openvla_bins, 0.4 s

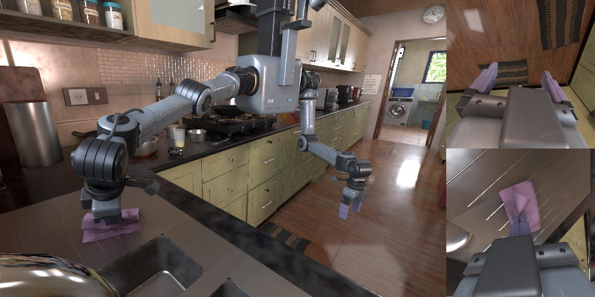R -267 167 507, -27 71 65, -32 -70 63, 3. L 559 281 933, -1 95 30, -85 15 -50, 94. Base. Camera 1260, 1 -95 -30

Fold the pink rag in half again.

127 129 129 133 130 130 0 128 128 128 128 128 128 255 128 128 128
